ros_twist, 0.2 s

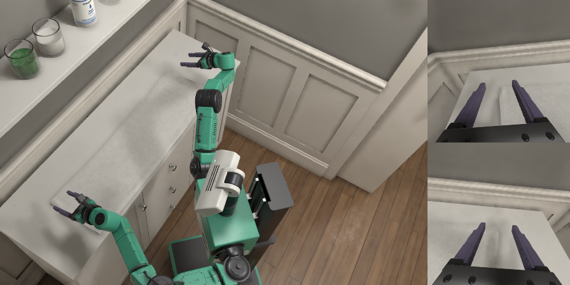R 3 -790 150, 62 -61 -50, -70 -71 0, 60. L 595 -195 148, 65 -64 -42, -70 -71 0, 60. Camera 333 463 1517, -21 -49 -85, -96 25 9

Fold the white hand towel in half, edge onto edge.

right_twist: {linear: {x: 0.003, y: -0.006, z: -0.004}, angular: {x: 0.00, y: 0.00, z: 0.00}}
right_gripper: {position: 0.060}
left_twist: {linear: {x: -0.003, y: -0.001, z: 0.000}, angular: {x: 0.01, y: 0.00, z: 0.01}}
left_gripper: {position: 0.060}
